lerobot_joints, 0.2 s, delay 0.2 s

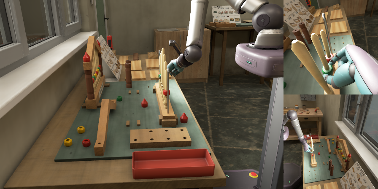R joints 47 59 25 126 37 -69 40, 445 -260 143, 68 -18 -71, -26 -96 0, 13, tips 16 27 124, 16 64 125, 7 45 62, -10 43 55, -22 42 51. Torso joints 731. Base. Camera 583 987 510, -2 -94 -35, -100 3 -3
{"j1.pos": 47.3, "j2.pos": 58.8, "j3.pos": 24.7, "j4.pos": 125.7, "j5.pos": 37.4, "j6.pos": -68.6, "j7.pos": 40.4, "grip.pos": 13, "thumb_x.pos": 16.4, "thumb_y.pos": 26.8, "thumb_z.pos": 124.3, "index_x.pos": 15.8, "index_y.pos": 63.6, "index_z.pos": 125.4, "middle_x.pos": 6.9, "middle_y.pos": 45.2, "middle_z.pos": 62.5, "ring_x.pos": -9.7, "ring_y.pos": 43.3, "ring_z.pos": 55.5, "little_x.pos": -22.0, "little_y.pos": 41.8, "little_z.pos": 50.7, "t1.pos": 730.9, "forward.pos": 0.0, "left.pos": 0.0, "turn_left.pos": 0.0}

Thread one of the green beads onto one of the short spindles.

{"j1.pos": 47.3, "j2.pos": 60.0, "j3.pos": 24.6, "j4.pos": 125.4, "j5.pos": 36.8, "j6.pos": -69.2, "j7.pos": 40.7, "grip.pos": 0, "thumb_x.pos": 16.4, "thumb_y.pos": 35.8, "thumb_z.pos": 122.3, "index_x.pos": 16.8, "index_y.pos": 54.6, "index_z.pos": 123.4, "middle_x.pos": 6.9, "middle_y.pos": 44.4, "middle_z.pos": 63.0, "ring_x.pos": -9.8, "ring_y.pos": 43.5, "ring_z.pos": 55.3, "little_x.pos": -21.7, "little_y.pos": 41.8, "little_z.pos": 50.7, "t1.pos": 730.8, "forward.pos": 0.0, "left.pos": 0.0, "turn_left.pos": 0.0}
